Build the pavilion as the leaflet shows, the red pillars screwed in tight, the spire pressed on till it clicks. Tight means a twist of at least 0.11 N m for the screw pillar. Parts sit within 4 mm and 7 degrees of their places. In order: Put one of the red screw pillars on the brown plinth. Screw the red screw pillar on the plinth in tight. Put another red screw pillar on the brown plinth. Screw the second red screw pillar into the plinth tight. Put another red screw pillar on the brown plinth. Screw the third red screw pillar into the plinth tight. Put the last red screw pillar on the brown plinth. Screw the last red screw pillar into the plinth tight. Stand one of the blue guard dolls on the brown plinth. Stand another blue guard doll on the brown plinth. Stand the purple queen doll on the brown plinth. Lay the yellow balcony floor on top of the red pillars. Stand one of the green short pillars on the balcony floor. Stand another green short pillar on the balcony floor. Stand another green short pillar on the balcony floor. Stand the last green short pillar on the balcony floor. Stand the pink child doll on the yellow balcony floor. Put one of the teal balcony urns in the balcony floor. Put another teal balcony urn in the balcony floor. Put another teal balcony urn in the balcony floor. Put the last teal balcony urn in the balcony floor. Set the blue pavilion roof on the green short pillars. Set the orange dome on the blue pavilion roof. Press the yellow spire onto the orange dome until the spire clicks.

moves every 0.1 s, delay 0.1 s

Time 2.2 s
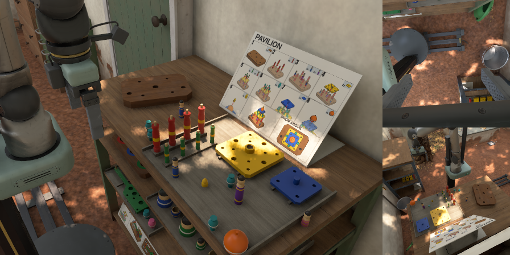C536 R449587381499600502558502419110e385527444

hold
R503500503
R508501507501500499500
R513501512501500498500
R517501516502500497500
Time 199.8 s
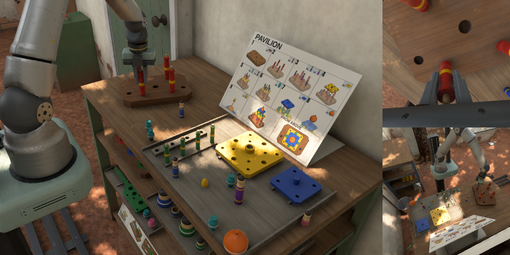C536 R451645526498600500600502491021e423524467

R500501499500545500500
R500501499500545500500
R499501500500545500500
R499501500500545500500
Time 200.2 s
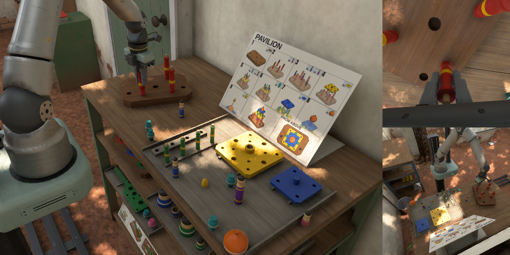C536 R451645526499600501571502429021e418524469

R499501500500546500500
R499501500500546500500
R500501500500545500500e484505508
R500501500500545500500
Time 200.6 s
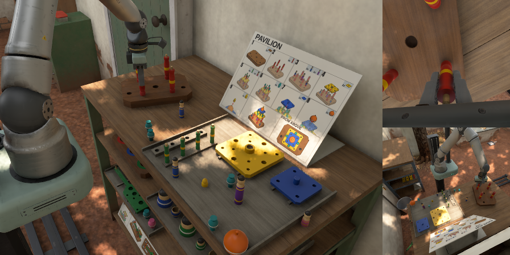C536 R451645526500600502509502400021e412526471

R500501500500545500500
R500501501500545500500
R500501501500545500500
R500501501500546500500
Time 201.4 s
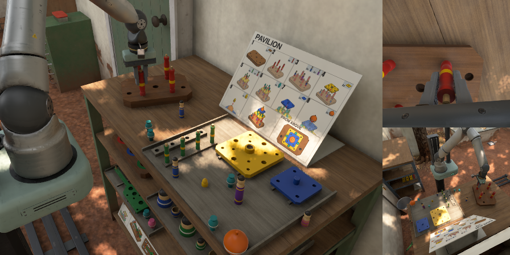C536 R451645527502600500404502473021e399530477

R500502501500544500500
R500502500500539500500
R500502500500532500500
R500502500500524500500
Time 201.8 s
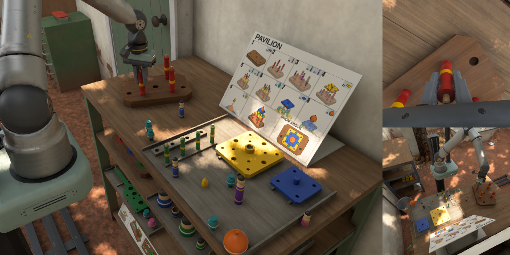C536 R451645527501600499406502535021e392534481

R500502500500517500500
R500502500500509500500
hold
hold
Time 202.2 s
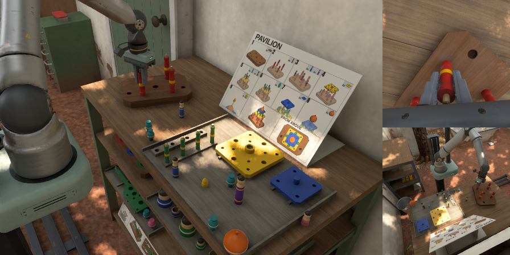C536 R451645527501600499416502554021e390536482

R500502500500500500515
R500502500500500500512
R500501500500499500500
hold
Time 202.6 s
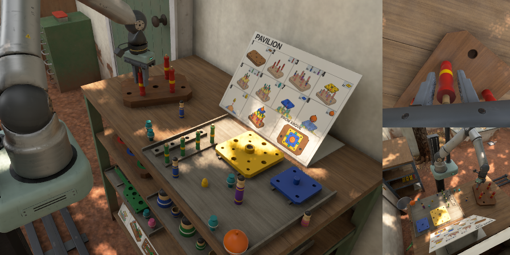C536 R451645527501600499416502555033e390536482

R500500499500498500500
R500501500500493500500
R500500500500486500500
R500500500500478500500
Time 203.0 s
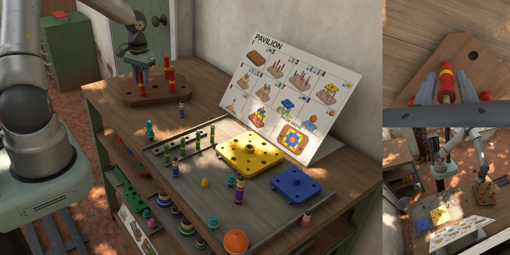C536 R451645527501600499412502548033e390536482

R500500500500470500500
R500500500500462500500
R500500500500455500500
R501499500500452500500
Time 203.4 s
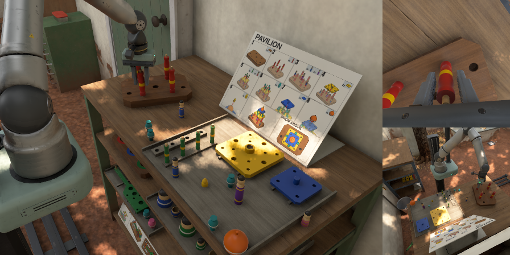C536 R451645527502600500400502499033e395533480

R501499500500452500500e514493493
R500499500500452500500
R499500500500453500500
R500500500500453500500
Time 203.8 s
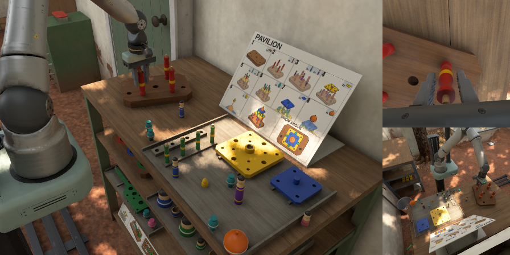C536 R451645527502600501427502432033e401529476

R500500500500452500500
R500500500500452500500
R500500499500452501500
R500500500500452501500
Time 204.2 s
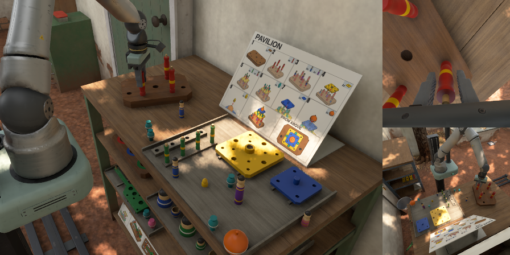C536 R451645526501600502491502400033e409527473

R500500500500453500500
R499500500500453500500
R499500500500452500500
R500500501500452500500e510498496
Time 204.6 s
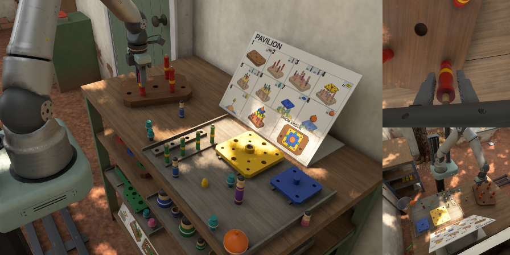C536 R450645526499600501559502419033e415525470

R500500500500452500500
R500500500500452500500
R501500500500452500500
R501500501500452500500
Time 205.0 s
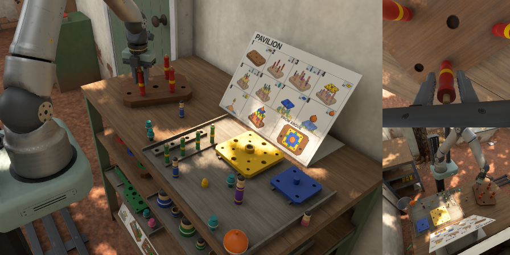C536 R451645526498600500598502480033e421524468

R500500501500452500500
R500500500500453500500
R500499499500453500500
R500499500500452500500
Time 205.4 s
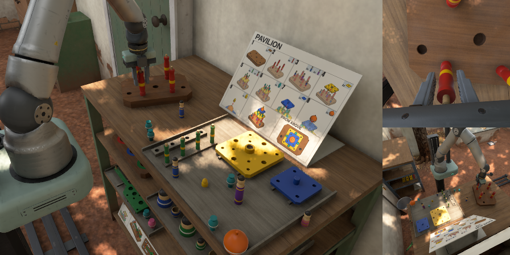C536 R451645527499600499586502551033e427524465

R500500500500452500500
R500501500500452500500
R500501499500452500500e511502495
R500500500500453500500
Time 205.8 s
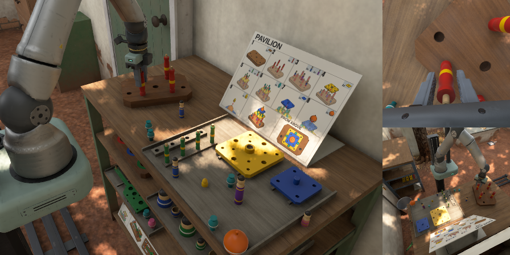C536 R451645527500600498530502595033e434525463

R500499500500453500500
R501499500500452500500
R500500500500452500500
R499500501500452500500
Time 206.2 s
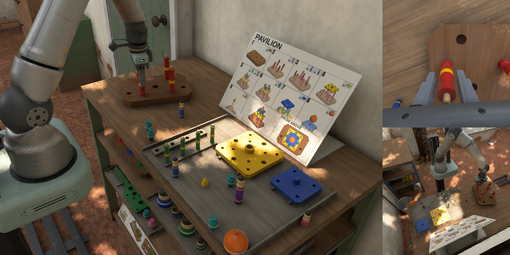C536 R451645527501600498458502591033e439526460

R500500500500454500500
R500500500500459501500
R500501500500466501500
R500501500500475500500
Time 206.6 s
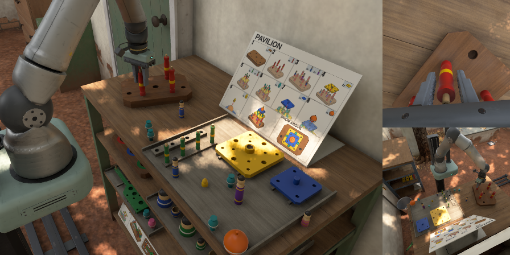C536 R451645527501600499411502546033e446528458

R499500500500482500500
R500500500500491500500
hold
R500500500500500500500
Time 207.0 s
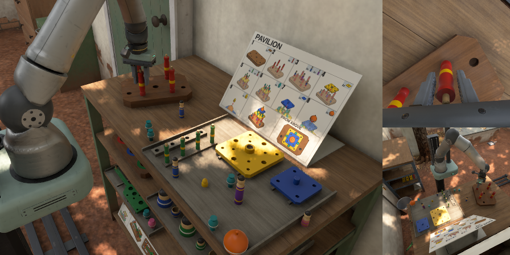C536 R451645527502600499403502525033e449529457

hold
R500500500500500500492
hold
R500500500500500500492
R500500500500500500492
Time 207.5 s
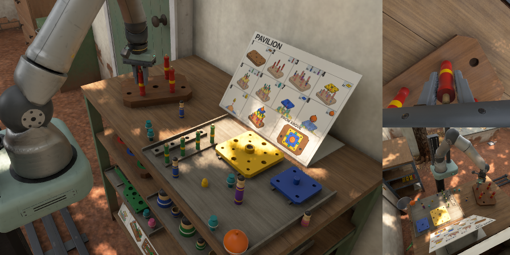C536 R451645527502600499403502525022e449529456

R500500500500500500492
hold
R500500500500500500492
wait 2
R500500500500507500500
R500500500500515500500
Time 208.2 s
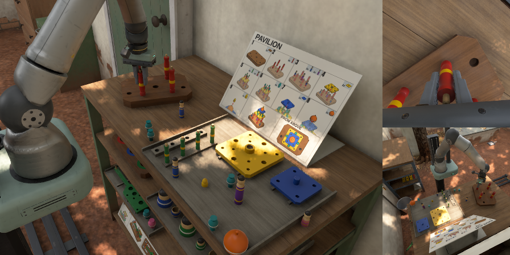C536 R451645527502600499404502526021e449529456

R500500500500523500500e489496505
R500500500500530500500
R500500500500537500500
R500500500500542500500
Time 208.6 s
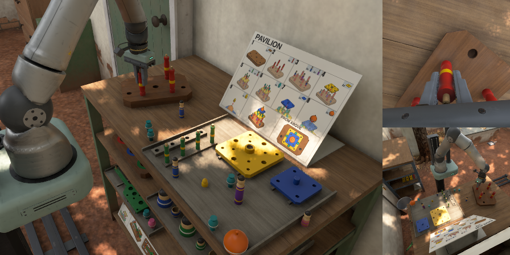C536 R451645527501600499421502561021e445527458

R500500500500544500500
R500500499500544500500
R500500499500544500500
R500500500500545500500
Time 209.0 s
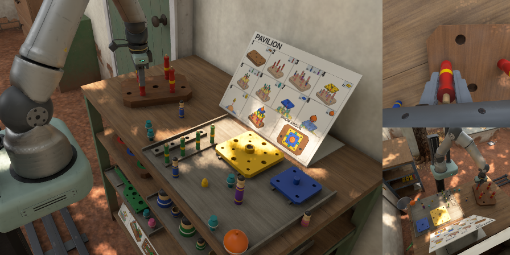C536 R451645527500600499476501597021e440526460

R500501500500545500500
R500501500500544500500
R500501500500544500500
R500501500500544500500
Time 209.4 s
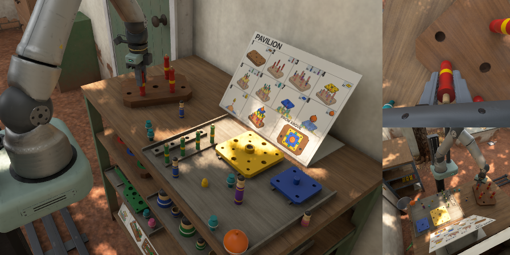C536 R451645527499600499543502590021e434525462

R500501500500545500500
R500501500500545500500e484500508
R500501500500544500500
R500501500500544500500
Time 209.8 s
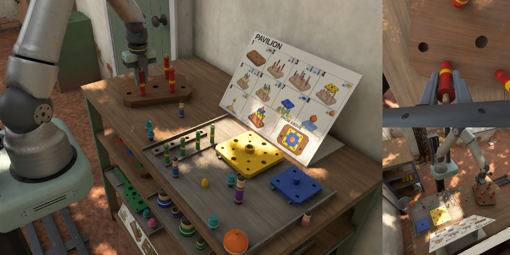C536 R451645526498600500590502543021e428524465

R500501500500545500500
R500501500500545500500
R500501500500544500500
R499501500500544500500
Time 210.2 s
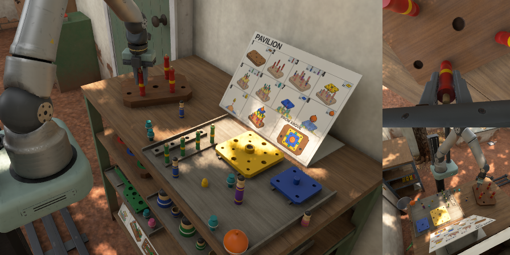C536 R451645526498600501597502476021e422524467

R499501500500544500500
R499501500500545500500
R499501500500545500500
R499501500500544500500
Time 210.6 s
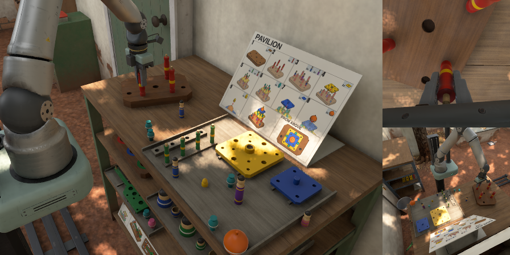C536 R451645526499600501560502420021e417525470

R499501501500544500500
R499501501500545500500e484504509
R499501501500545500500
R499501501500544500500
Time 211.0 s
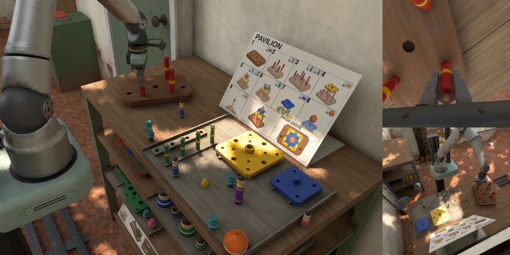C536 R451646527500600502496502400021e410526473

R499501500500544500500
R499501500500543500500
R499502500500538500500
R499501500500532500500
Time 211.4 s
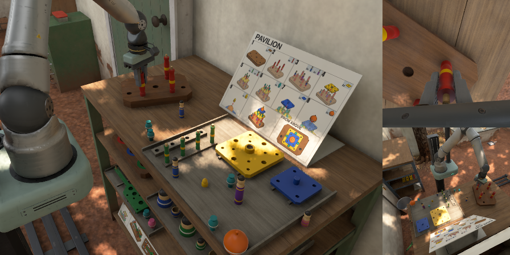C536 R451646527501600501436502423021e404528475

R499501500500527500500
R499501500500524500500
R500501500500521500500
R500501500500519500500e491505504
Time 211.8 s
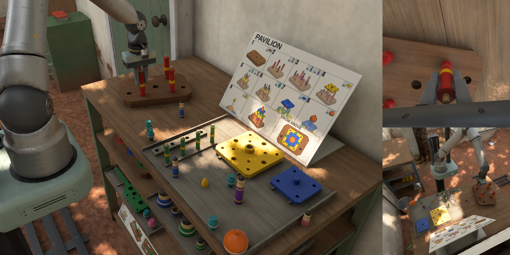C536 R451646527502600501411502455021e401530477

R500500500500518500500
R500500500500517500500
R500500499500515500500
R500500499500514500500
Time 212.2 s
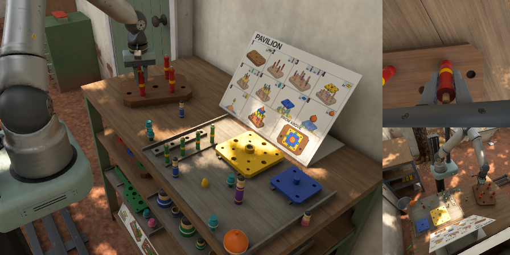C536 R451646527502600500402502479022e397532479

R500500500500514500500
R500500500500514500500
R500500500500514500500
R500500500500514500500
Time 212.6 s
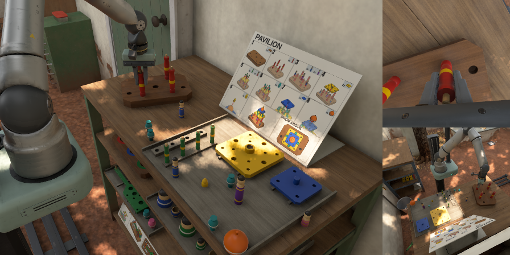C536 R451646527502600500400502500021e396533480

R500500500500513500500
R500500500500513500500
R500500500500513500500
R500500500500512500500
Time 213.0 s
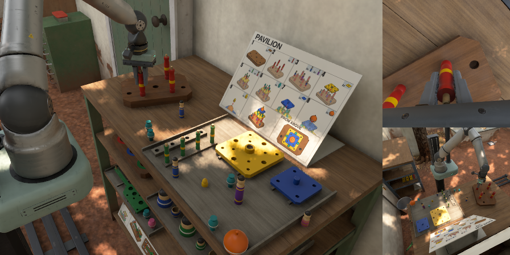C536 R451646527502600500402502519021e394534480

R500500500500511500500
R499500500500510500500
R499500500500508500500
R499500500500507500500
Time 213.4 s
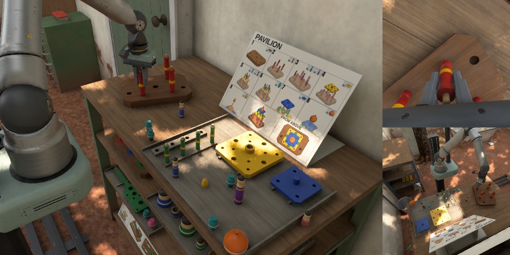C536 R451646527502600500406502534021e392535481

R500500500500506500500
R500500499500505500500
R500501499500504500500
R499501499500503500500
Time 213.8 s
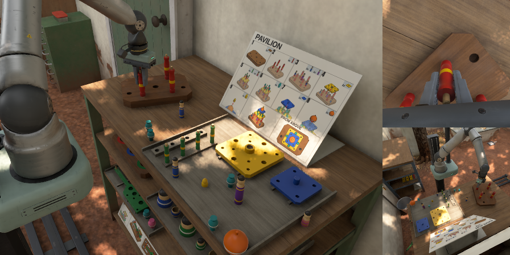C536 R451646527502600500409502541021e391535481

R499501499500503500500
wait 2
R500501500500501500500
hold
R500501500500501500500
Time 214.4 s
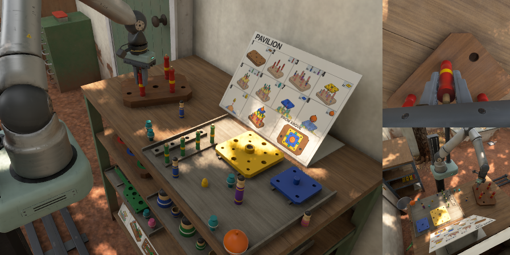C536 R451646527502600500410502544021e391536482

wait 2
R499501500500501500500
R499501500500502500500
hold
R500501500499502500500
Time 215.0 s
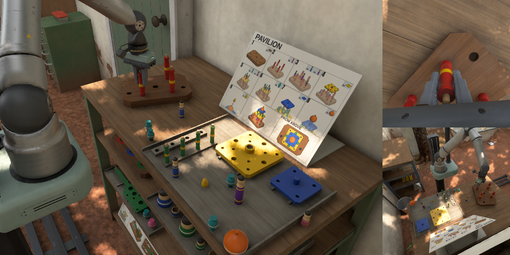C536 R451646527502600500411502545021e391536482

hold
R500500500500502500500
hold
hold
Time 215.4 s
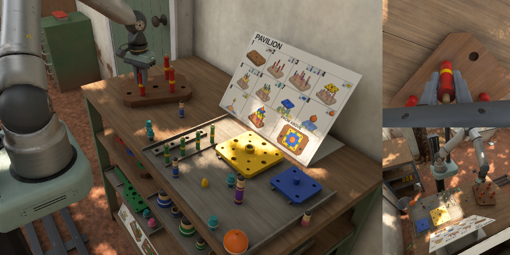C536 R451646527502600499412502547021e391536482

R500500500500501500500
R500500500500502500500
hold
R500501500500502500500
R500501500500503500500
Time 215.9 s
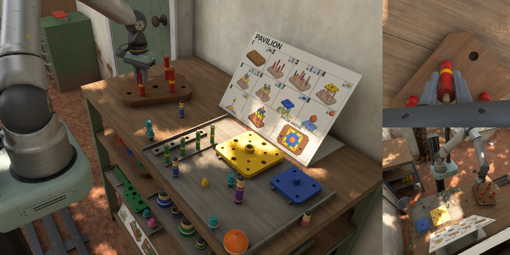C536 R451646527502600499412502548021e391536482

hold
hold
R500501500500501500521
hold
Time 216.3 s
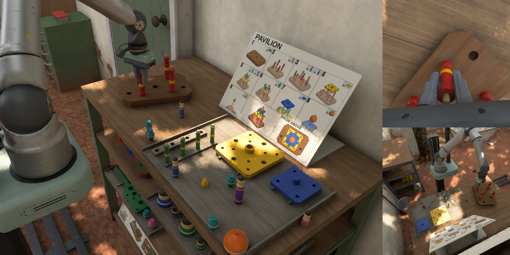C536 R451646527501600499413502550023e390536482

hold
hold
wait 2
R500494500500497500500
R499487500500494500500
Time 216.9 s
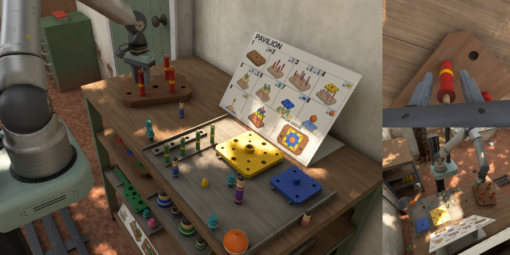C536 R451646527501600499414502551042e390536482

R499479500500491500500
R500472500500488500500
R501466499500485500500e499484484
R502463497500483500500
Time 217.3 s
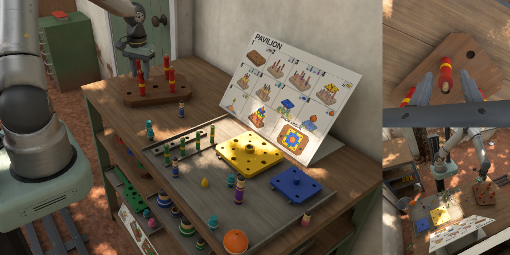C536 R451637527502600499408502539042e391531477

R506469495500482500500
R512478492500482500500
R516488490499481500500
R519494488499481500500
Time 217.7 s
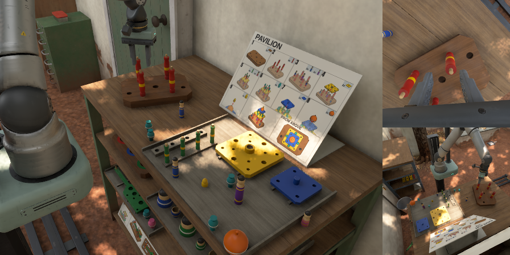C536 R453624525502600500401502512042e393525470

R522498487500482500500
R524501485500482500500
R524502484500482500500
R524502483500482500503
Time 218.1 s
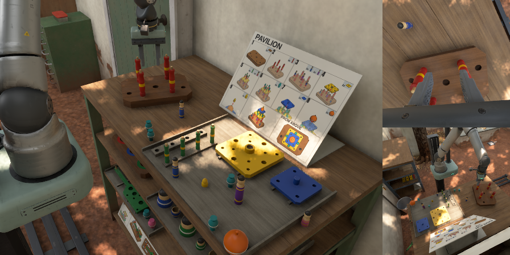C536 R463622519502600500401502484042e400522468

R523503483500481500500
R524503484500481500496
R524502485500482500500
R523500485500482500500
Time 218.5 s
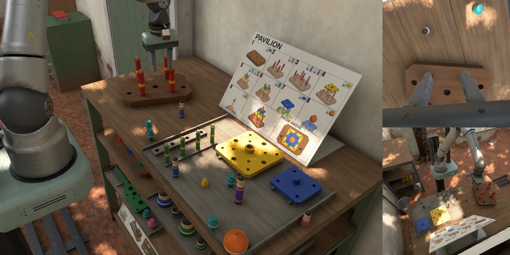C536 R474624512502600501410502456040e409521466

R522502485500482500500
R521505485500481500500
R519512486500481500500
R516519488500482500503
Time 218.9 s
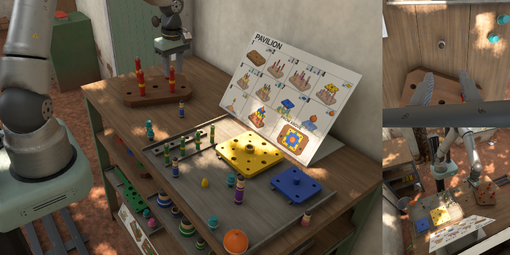C536 R484625505501600501426502433041e416521465

R511529492500483500500
R507538496500484500495e516515514
R503544499500485500500
R500545500500487500500
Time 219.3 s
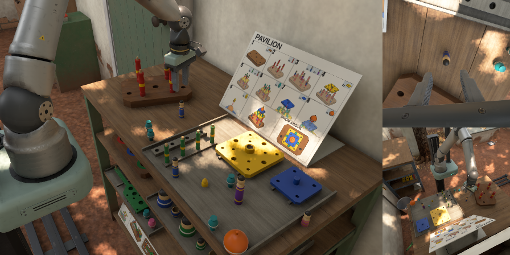C536 R489637502501600501446502416042e424525468

R500540499500489500500
R500533499500491500500
R500524500500493499500
R499516500501495499500
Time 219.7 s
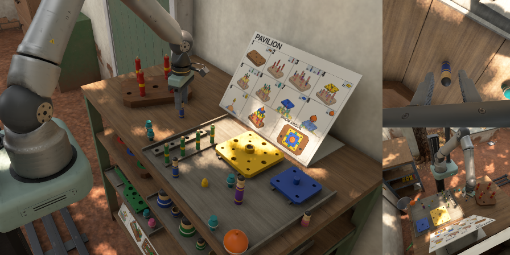C536 R489655501500600501462501407039e431533474

R499508500
R500502500
hold
hold
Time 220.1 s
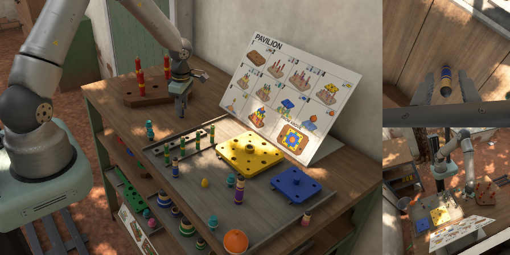C536 R489659502501600502466502406039e433534475

R500500500500500500496
hold
R500500500500500500496
hold
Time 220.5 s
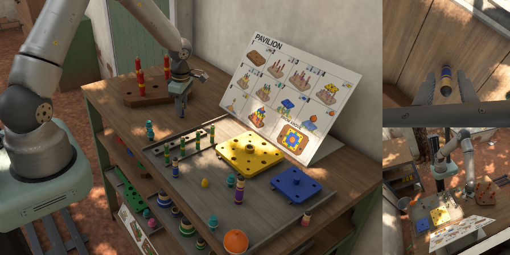C536 R489659502501600502466502406035e433534475

R500500500500500500496
hold
R500500500500500500496
hold
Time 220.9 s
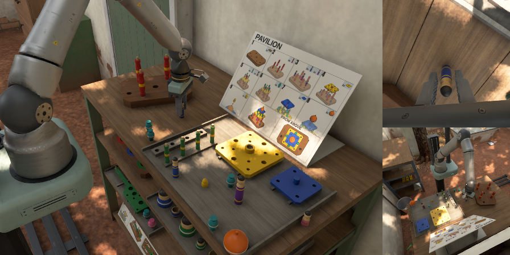C536 R489659502501600502466502406028e433534475

R500500500500500500496
hold
R500500500500500500496
hold
